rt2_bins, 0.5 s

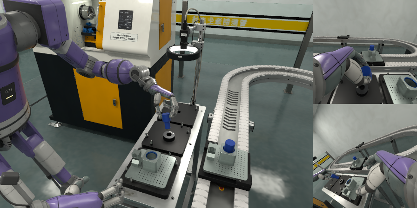R 485 -155 961, -13 89 -44, 99 15 1, 70, tips 15 4 124, 24 89 126, 6 89 125, -10 40 66. L 511 276 884, 28 -56 -78, -96 -24 -17, 26, tips 15 -24 124, 24 -65 125, 7 -66 125, -10 -43 56. Camera 725 -436 1396, -29 80 -52, 94 34 0

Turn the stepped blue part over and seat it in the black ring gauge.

0 126 99 127 104 126 129 68 128 128 128 128 128 128 128 128 128 128 128 128 130 133 102 177 129 138 224 128 128 128 128 128 128 128 128 128 128 128 128
